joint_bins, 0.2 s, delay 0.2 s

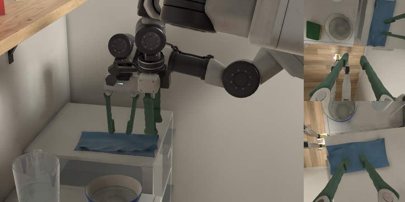R joints 64 -7 13 63 -1 -107 -97, 688 -233 931, -1 24 -97, 100 6 0, 35. L joints 119 -3 -106 74 -66 15 168, 558 -63 1039, 0 -18 -98, -4 -98 18, 40. Torso joints 522. Camera 351 1104 1582, 17 -91 -38, -98 -18 1

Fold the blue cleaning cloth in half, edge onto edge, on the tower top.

127 127 130 131 128 126 128 71 126 129 130 128 128 125 127 35 128
